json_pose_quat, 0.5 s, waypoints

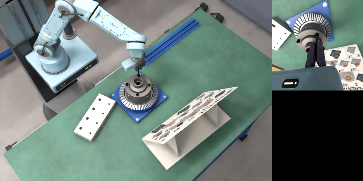R 519 240 189, 0 1 -100, 14 99 1, 5. Base. Camera 1176 -290 1453, -39 30 -87, 66 75 -4
{"arm": {"position": [0.519, 0.240, 0.189], "rotation": [0.002, 0.072, 0.997, 0.004], "gripper": 0.005}, "base": [0.000, 0.000, 0.000]}

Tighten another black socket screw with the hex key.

{"arm": {"position": [0.521, 0.240, 0.187], "rotation": [-0.002, 0.303, 0.953, 0.004], "gripper": 0.000}}
